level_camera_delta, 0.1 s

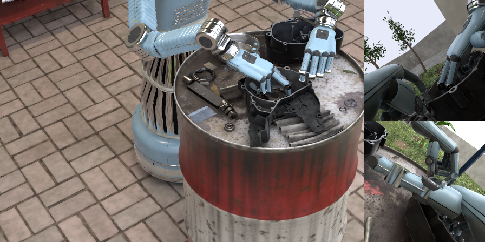R 173 1107 1394, -5 100 6, 95 7 -30, 101, tips 123 39 41, 19 155 127, 3 158 127, -10 59 80, -20 60 71. L 295 1061 1380, -17 95 -25, 26 29 92, 0, tips 19 -77 126, 24 -94 125, 7 -69 82, -9 -63 72, -21 -61 63. Camera 1137, -4 65 76, 100 6 0

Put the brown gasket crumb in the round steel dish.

R501497500500500500499t500499500i500500500m500500500r500500499l501500501 L500500500500500500500t500498499i500502499m500500500r500500500l501500500
